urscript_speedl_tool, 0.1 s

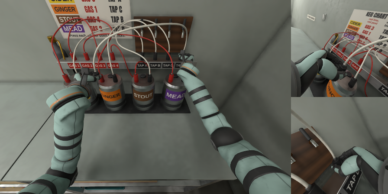R 204 263 607, -39 14 91, 92 -1 40, 9, tips 22 30 102, 17 54 105, 3 50 104. L -201 246 378, 41 32 85, 90 2 -44, 17, tips 12 -25 104, 18 -55 105, 4 -55 105. Base. Head 0 32. Camera 535, 0 70 71, 100 0 0

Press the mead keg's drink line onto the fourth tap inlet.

speedl(in_tool([-0.019, -0.002, 0.004, 0.00, 0.00, 0.00]), a=5) # right
rq_move(254) # right
set_thumb([0.000, 0.000, 0.000]) # right
set_index([0.000, 0.000, 0.000]) # right
set_middle([0.000, 0.000, 0.000]) # right
speedl(in_tool([0.001, 0.002, -0.003, 0.00, 0.00, 0.00]), a=5) # left
rq_move(247) # left
set_thumb([0.000, 0.000, 0.000]) # left
set_index([0.000, 0.000, 0.000]) # left
set_middle([0.000, 0.000, 0.000]) # left
set_base([0.000, 0.000, 0.00])
set_head([0.00, 0.00])
